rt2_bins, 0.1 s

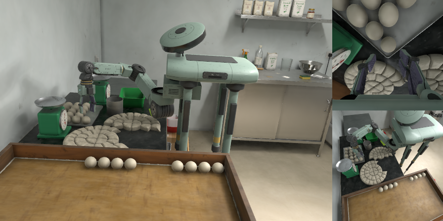R 661 -18 94, -1 12 -99, -70 -71 -8, 60. Base. Camera 216 1521 717, -1 -93 -36, -100 -1 6

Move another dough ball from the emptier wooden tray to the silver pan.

0 114 143 138 128 126 141 128 128 128 128
